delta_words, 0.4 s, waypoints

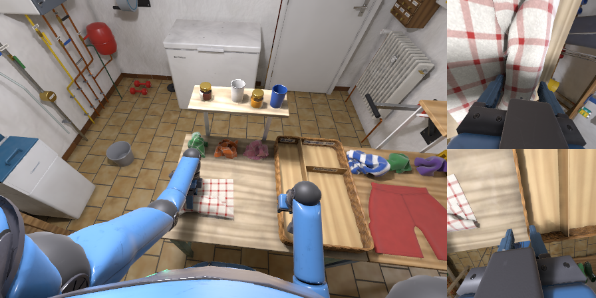R 238 746 252, 1 99 14, 99 0 -11, 34. L -147 880 338, -5 83 -56, -9 -56 -82, 75. Base. Head 6 54. Camera 918, 0 81 59, 100 0 0

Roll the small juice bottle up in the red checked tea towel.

R away 1 L down 4 tipaway 0 open 2 B500500500
